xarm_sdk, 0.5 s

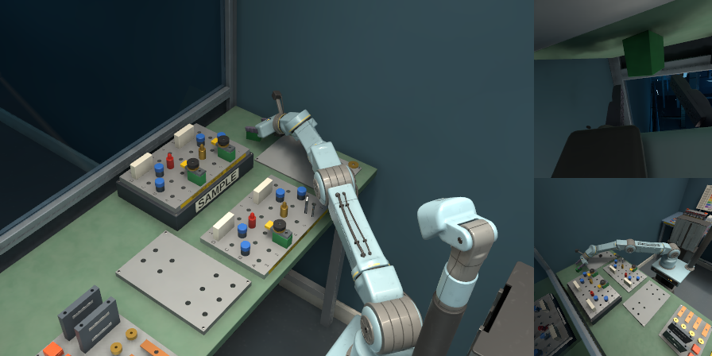R 783 -507 918, 88 -20 -43, 21 98 -2, 59. Base. Camera -135 823 2070, 42 -63 -66, -81 -58 4
arm.set_servo_cartesian([783.1, -507.3, 918.4, -177.8, 64.8, 169.8])
arm.set_gripper_position(701)
base.move(0.0, 0.0, 0.0)

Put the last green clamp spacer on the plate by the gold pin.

arm.set_servo_cartesian([784.2, -505.7, 892.5, -177.7, 64.8, 169.9])
